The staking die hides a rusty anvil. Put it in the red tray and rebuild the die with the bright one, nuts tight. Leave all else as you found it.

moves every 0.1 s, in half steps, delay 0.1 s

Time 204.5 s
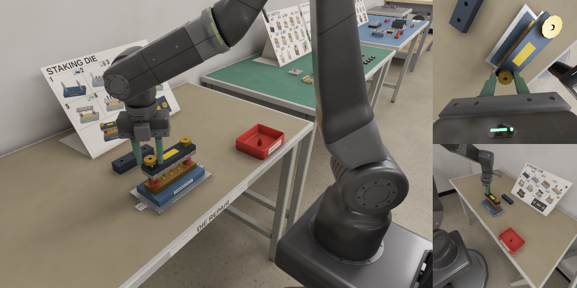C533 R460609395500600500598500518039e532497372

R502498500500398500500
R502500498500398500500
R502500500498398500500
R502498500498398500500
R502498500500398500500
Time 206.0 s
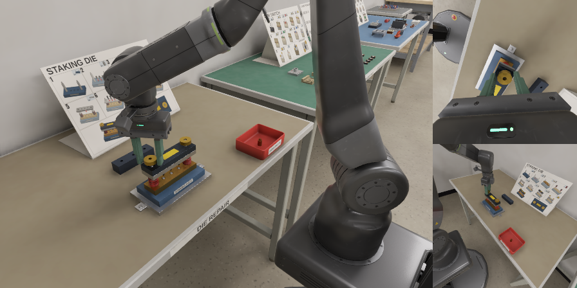C533 R460609395500600500400500501039e532497371

R504500500498398500500
R504498500498398500500
R502498500500406502500
R502498500500442502500
hold
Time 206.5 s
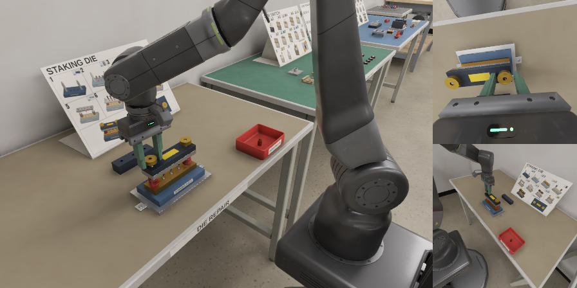C533 R461609395500600500438500422039e532497372

R502498500500498500500
R502498500500500500461
hold
hold
hold
hold
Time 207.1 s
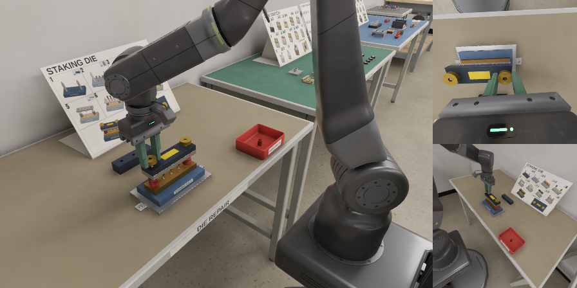C533 R461609395500600500440500420029e532497372

hold
R502500500500544500500
R502500500500588500500
R502500500500602500500
R502500500500602500500
R502500500500602500500
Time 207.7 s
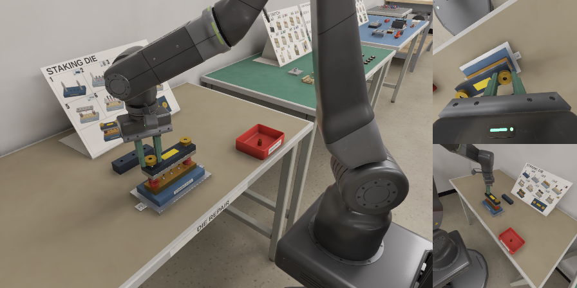C533 R461609395500600500408500461029e532497372

R502500500500602500500
R502500500500602498500
R502500500500602498500
R502500500500602500500
R502500500500602498500
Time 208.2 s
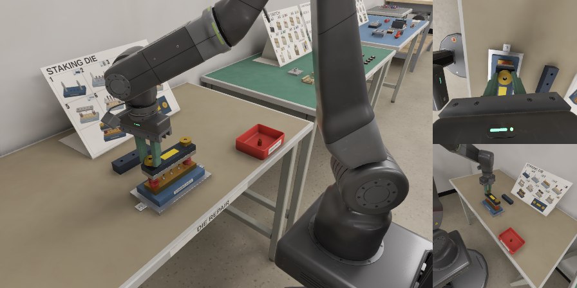C533 R460609395500600500416500554029e532497372

R502500500500602498500
R502500500500602500500
R502500500500602500500
R502500500500602498500
R502500500500602500500
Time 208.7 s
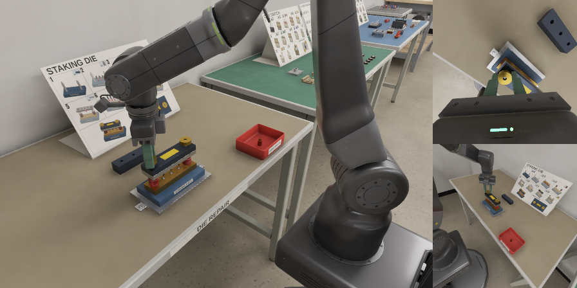C533 R460609395500600500499500600029e532497372

R502500500500602500500
R502500500500602500500
R502500500500602500500
R502500500500602500500
R502500500500602500500
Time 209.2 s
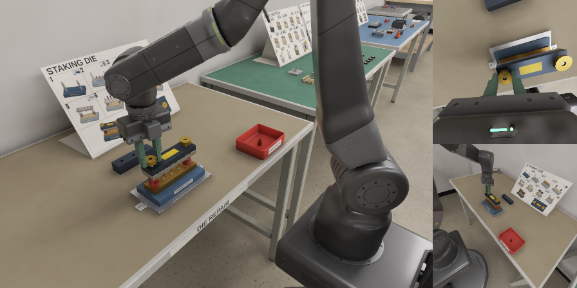C533 R460609395500600500582500557029e532497372

R502500500500602500500
R502500500500602500500
R502500500500602500500
R502500500500602498500
R502500500500602498500
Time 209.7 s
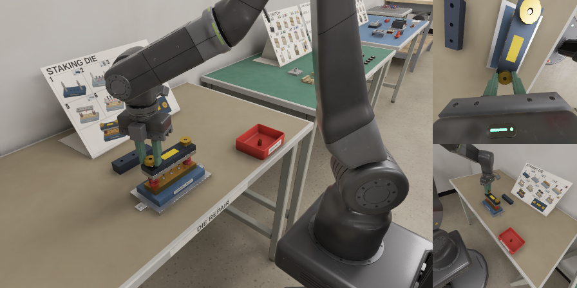C533 R461609395500600500593500463029e532497372

R502500500500602500500
R502500500500602500500
R502500500500596500510
R502500500500560500500
hold
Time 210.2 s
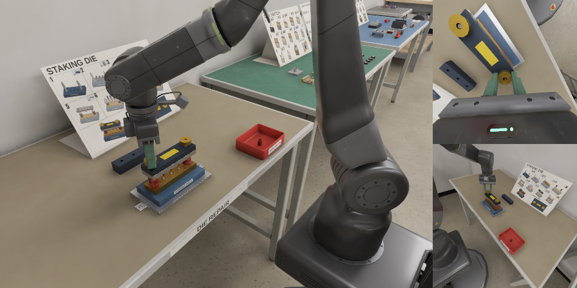C533 R461609395500600500523500403029e532497372

hold
R502498500500492500500
R502498500500456500500
R502498500500418500500
R502498500500402500500
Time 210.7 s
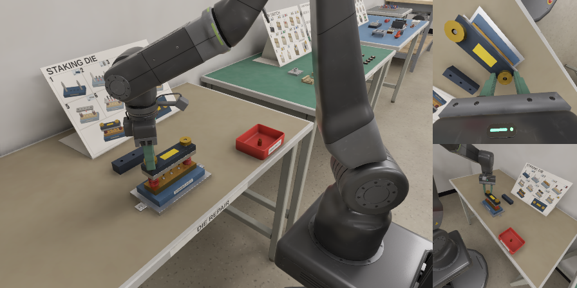C533 R460609395500600500529500404039e532497372

R502498500500398500500
R502500500500398500500
R502500500498398500500
R502498500498398500500
R502498500500398500500
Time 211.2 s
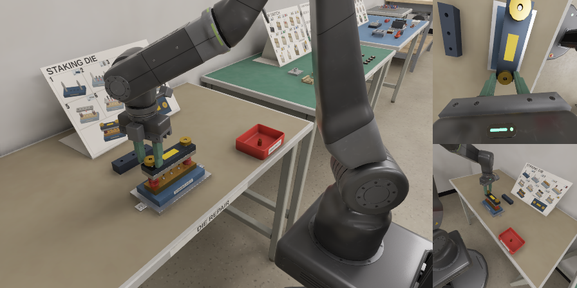C533 R460609395500600500595500469039e532497372

R504498500500398500500
R504498500500398500500
R502498500500398500500
R502500500498398500500
R502500500498398500500
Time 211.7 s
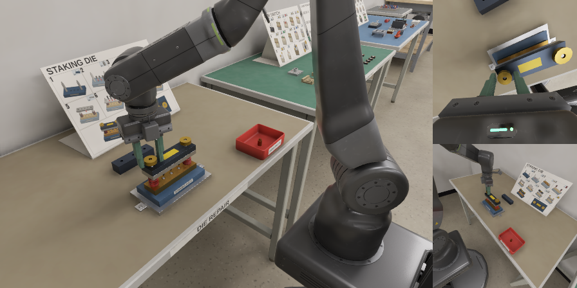C533 R461609395500600500578500562039e532497371

R502498500500398500500
R502498500500398502500
R502498500500398502500
R502498500500398500500
R502500500500398500500
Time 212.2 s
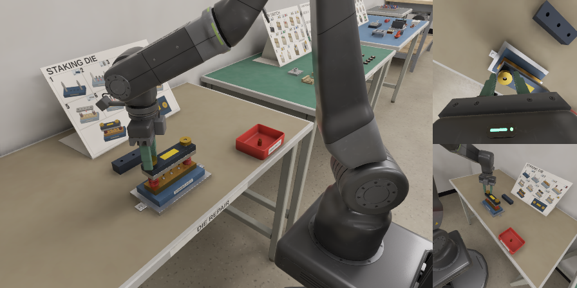C533 R460609395500600500492500600039e532497372

R502500500500398500500
R504498500500398500500
R502498500500398500500
R502498500500398500500
R502498500500398500500
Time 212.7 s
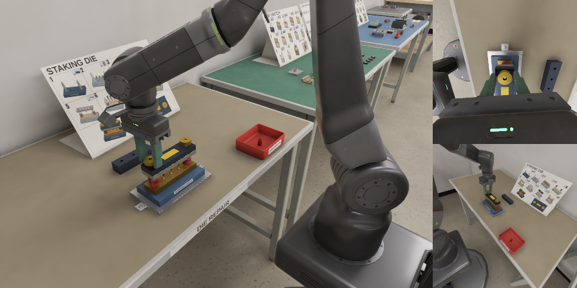C533 R460609395500600500413500549039e532497372

R502498500500398500500
R502500500498398502500
R502500500498398502500
R504498500500398500500
R502498500500406500500
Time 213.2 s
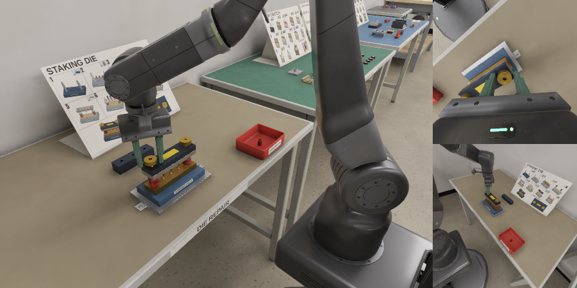C533 R460609395500600499411500454039e532497372

R502498500500442500500
R502500500500480500500
hold
R502498500500500502461
hold
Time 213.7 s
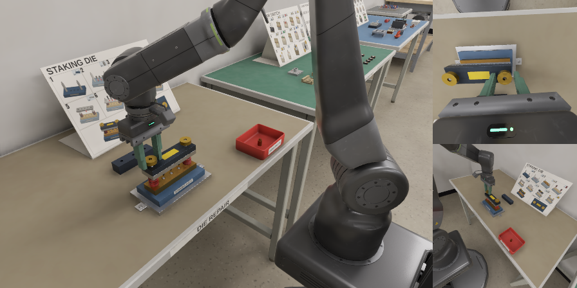C533 R460609395501600500441500420039e532497372

hold
hold
hold
hold
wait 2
R502500500500544500500
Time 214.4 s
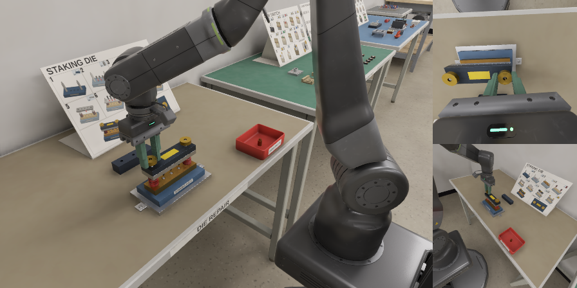C533 R460609395500600500441500420029e532497372

R502500500500588500500
R502500500500602500500
R502500500500602500500
R502500500500602500500
R502500500500602498500
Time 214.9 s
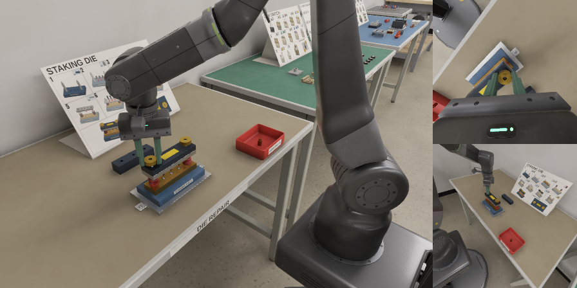C533 R460609395500600500401500489029e532497372

R502500500500602498500
R502500500500602500500
R502500500500602500500
R502500500500602498500
R502500500500602498500
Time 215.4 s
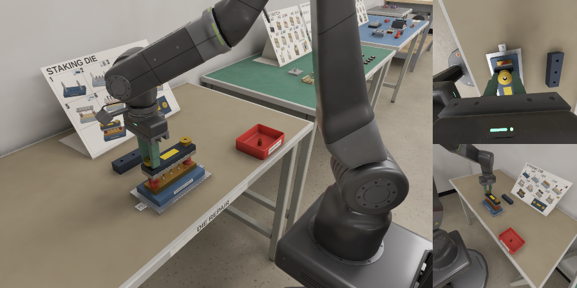C533 R461609395500600500435500576029e532497372

R502500500500602500500
R502500500500602500500
R502500500500602500500
R502500500500602500500
R502500500500602500500
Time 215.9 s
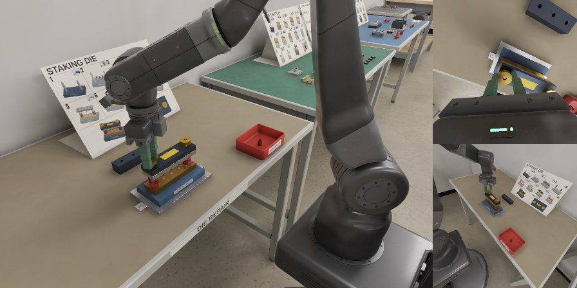C533 R461609395500600500527500596029e532497372

R502500500500602500500
R502500500500602500500
R502500500500602500500
R502500500500602500500
R502500500500602500500
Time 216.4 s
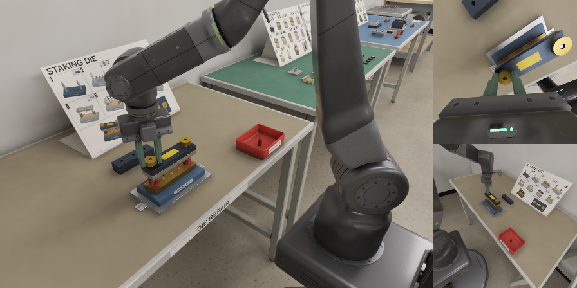C533 R461609395500600500595500531029e532497372

R502500500500602500500
R502500500500602500500
R502500500500602500500
R502500500500604500500
R502500500500604500500
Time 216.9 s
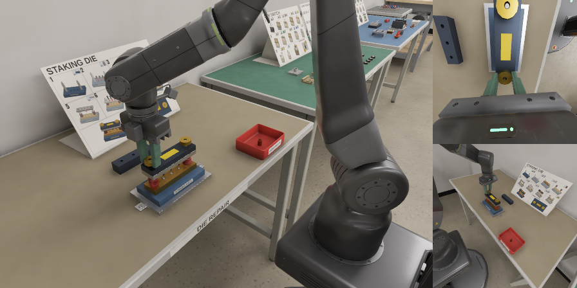C533 R460609395500600500578500438029e532497372

R502500500500602500500
R502500500500594500510
R502500500500558500500
R502498500500520500500
hold
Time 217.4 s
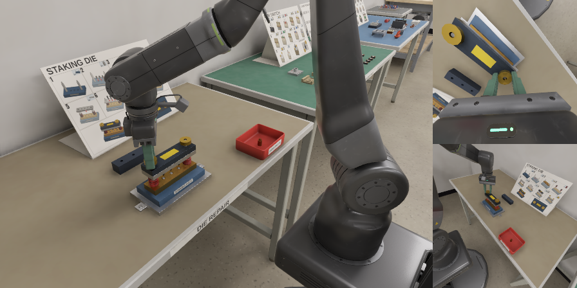C533 R460610395500600500515500401029e532497372

hold
hold
R502500500500492500500
R502500500500456500500
R502498500500418500500
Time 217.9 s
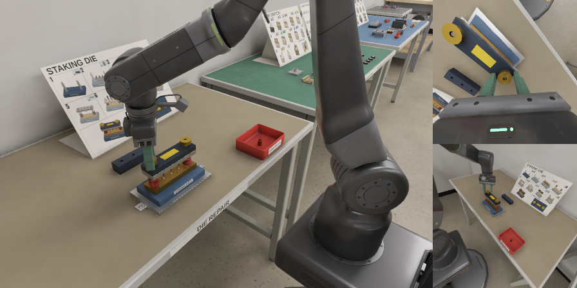C533 R460610395500600500521500402039e532497372

R502498500500402500500
R502498500500398500500
R502498500498398500500
R504498500498398500500
R504500500500398500500
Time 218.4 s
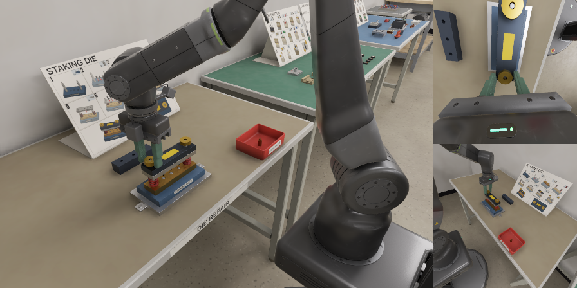C533 R460609395500600500592500460039e532497372

R502500500500398500500
R502498500500398500500
R502498500500398500500
R502498500500398500500
R502500500498398500500
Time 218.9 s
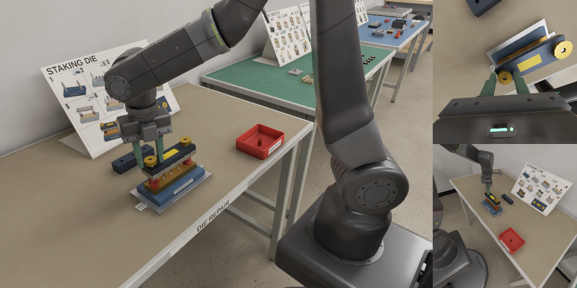C533 R460609395500600500584500554039e532497371

R502500500498398500500
R502498500500398500500
R502498500500398502500
R504498500500398500500
R504498500500398500500
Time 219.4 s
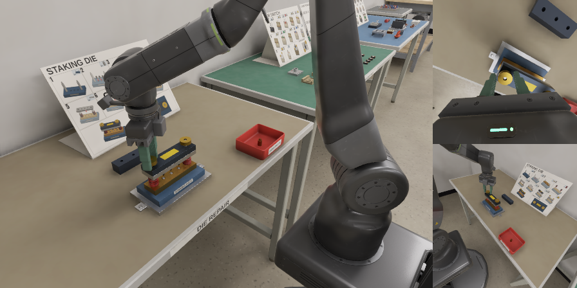C533 R460610395500600500502500600039e532497372

R502500500500398500500
R502500500500398500500
R502498500500398500500
R502498500498398500500
R502498500498398500500
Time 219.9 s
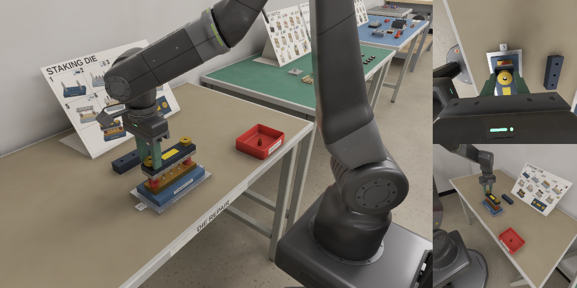C533 R461610395501600500418500557039e532497371

R502498500500398502500
R502498500500398502500
R502500500500398500500
R502500500500398500500
R502498500500398500500
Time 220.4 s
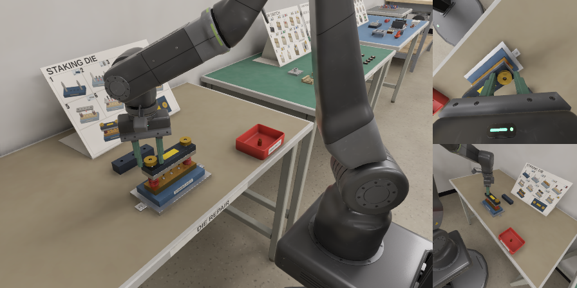C533 R460610395501600500407501463039e532497372

R502498500500406502500
R502498500500442502500
R504498500500480500500
hold
R502500500500502500461
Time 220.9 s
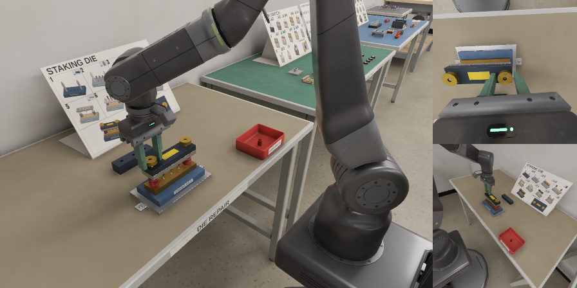C533 R461609395500600500441500419039e532497371

hold
R502498500
hold
hold
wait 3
R502498500500542500500
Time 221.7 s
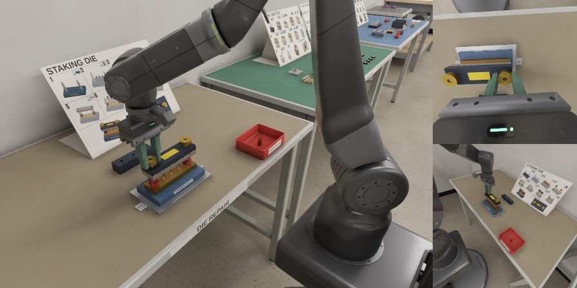C533 R461610395500600500440500420029e532497372

R502498500500586500500
R502498500500600500500
R502498500500602500500
R502498500500602500500
R502498500500602500500
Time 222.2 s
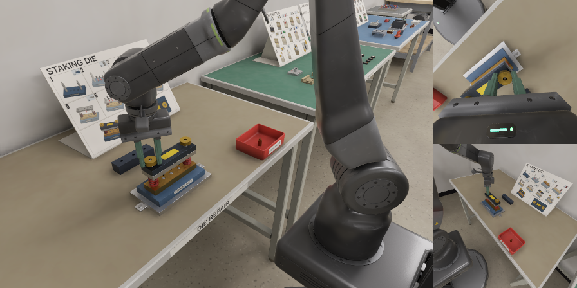C533 R461610395500600500402500479029e532497372

R502498500500602500500
R502498500500602500500
R502498500500602500500
R502498500500602500500
R502498500500602500500
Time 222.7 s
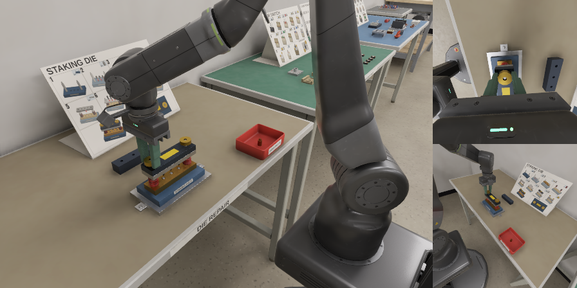C533 R460610395500600500428500569029e532497372

R502498500500600498500
R502498500500600498500
R502498500500602500500
R502498500500602500500
R502498500500602498500
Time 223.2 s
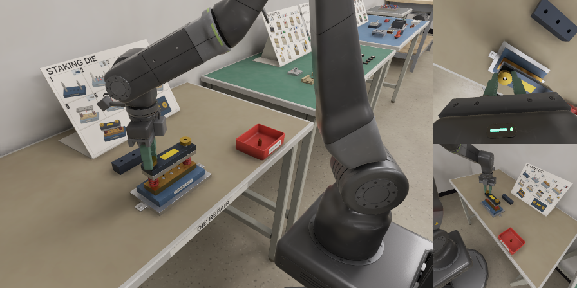C533 R460610395500600500517500599029e532497372

R502498500500602500500
R502498500500602500500
R502498500500602498500
R502498500500602498500
R502498500500602500500
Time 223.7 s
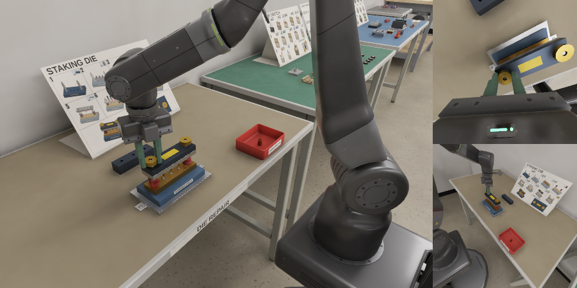C533 R460610395500600500591500541029e532497372

R502498500500602498500
R502498500500602498500
R502498500500602500500
R502498500500600500500
R502498500500598498500
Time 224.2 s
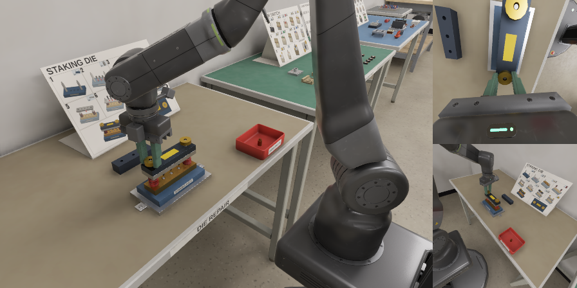C533 R461610395500600500585500447029e532497372

R502498500500582498500
R502498500500560500500
R502498500500534500500
R502498500500514500500
R502498500500508500500
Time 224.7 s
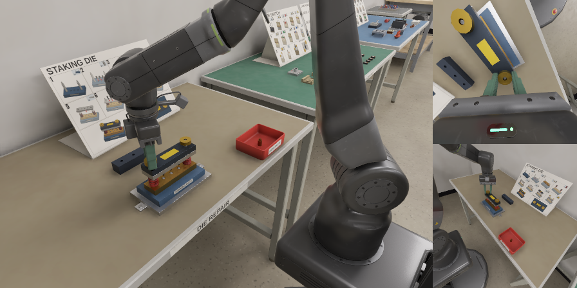C533 R461610395500600500537500407029e532497372

hold
R502498500500506500521
hold
hold
hold
hold
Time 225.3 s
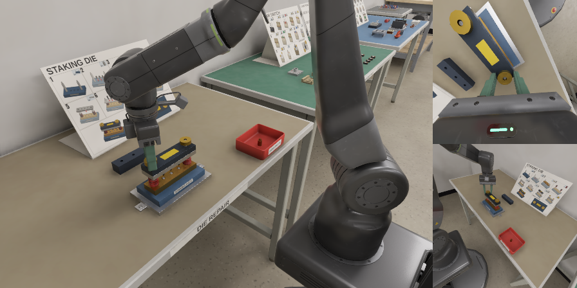C533 R460610395500600500535500406049e532497372

hold
hold
hold
R502486500500500500530
R504472500
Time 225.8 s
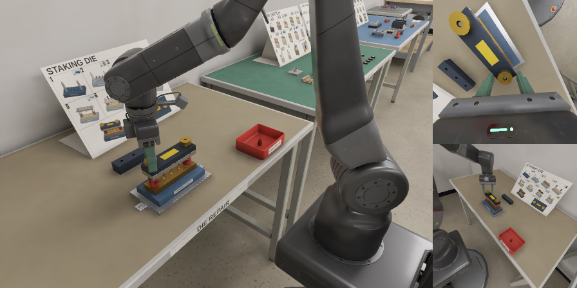C533 R460610395500600500534500406050e532497372

R508456499
R514440497
R531432493
R543434490
R545448490
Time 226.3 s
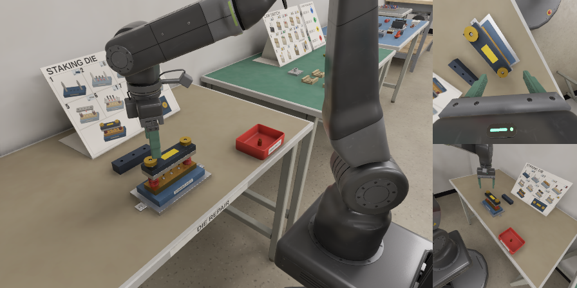C533 R465595394500600500534500406080e541493371

R539462491
R529476495
R518486498
R508494499
hold
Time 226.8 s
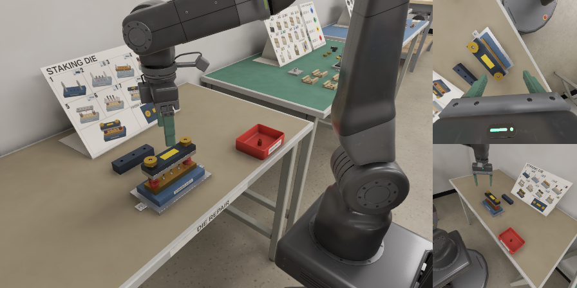C533 R473587392500600500534500406080e553490369

hold
hold
hold
hold
hold
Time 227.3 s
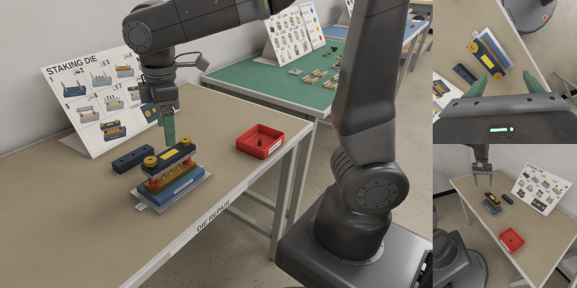C533 R473587392500600500534500406080e553490369

hold
hold
hold
hold
hold
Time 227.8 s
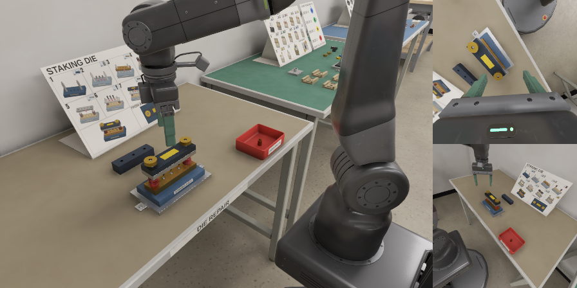C533 R473587392500600500534500406080e553490369

done
